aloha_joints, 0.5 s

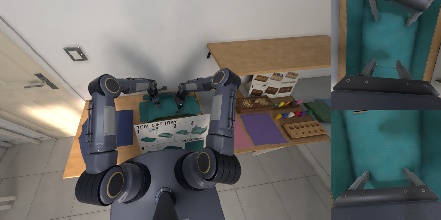R joints 14 67 12 76 -31 40 -76, 557 -169 17, 0 21 -98, 100 2 0, 100. L joints -10 72 11 67 -26 47 -53, 562 -28 69, -2 -20 -98, -100 -6 3, 59. Torso joints 589. Base. Head -8 58. Camera 41 -10 809, 52 -7 -85, -14 -99 0
[-0.176, 1.265, 0.199, 1.173, -0.455, 0.816, -0.932, 0.54, 0.239, 1.169, 0.212, 1.333, -0.536, 0.699, -1.321, 0.91, 0.589, 0.000, 0.000, 0.000, -0.138, 1.011]

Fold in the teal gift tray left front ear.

[-0.199, 1.088, 0.145, 1.440, -0.422, 0.784, -0.753, 0.20, 0.242, 1.180, 0.210, 1.329, -0.537, 0.690, -1.322, 0.91, 0.589, 0.000, 0.000, 0.000, -0.140, 1.011]
